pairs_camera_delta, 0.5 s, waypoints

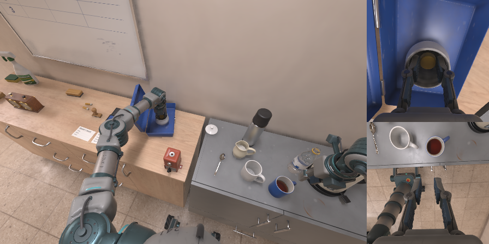R 411 185 548, 5 50 86, 95 25 -20, 23. L -137 -37 1055, -2 47 88, 99 -9 7, 30. Base. Head 18 52. Camera 870, 0 -61 -79

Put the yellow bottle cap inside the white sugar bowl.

R: position x=+0 y=+0 z=+0 | L: position x=+0 y=+5 z=+9 grip=-6
